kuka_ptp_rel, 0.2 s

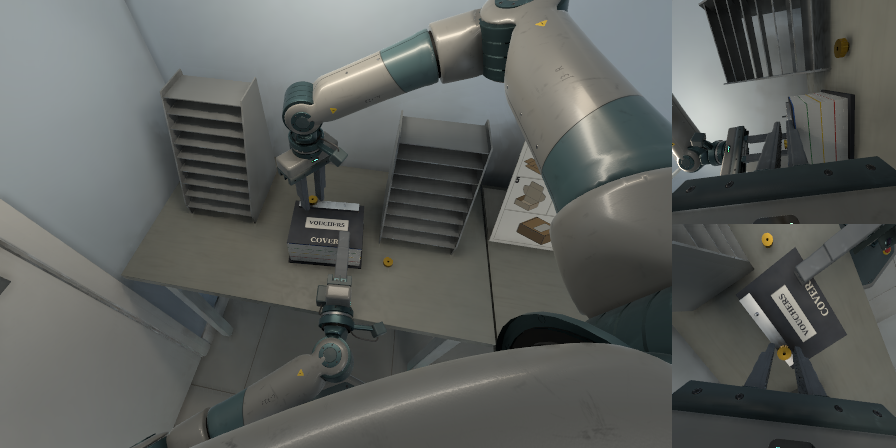R joints 92 26 -114 99 -93 66 51, 591 -118 119, 0 0 -100, -38 92 0, 35. L joints 11 9 -78 104 -73 -56 -8, 464 -157 110, 92 -40 1, 1 -1 -100, 10. Torso joints 743. Base. Camera 122 -23 716, 53 -18 -83, -31 -95 0

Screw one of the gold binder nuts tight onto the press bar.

R: PTP_REL {A1 -0.15, A2 -0.04, A3 0.08, A4 -0.07, A5 -0.11, A6 0.07, A7 -22.20}
L: PTP_REL {A1 -0.01, A2 0.00, A3 -0.02, A4 -0.12, A5 -0.10, A6 0.02, A7 0.15}
L: GRIP(11.0)
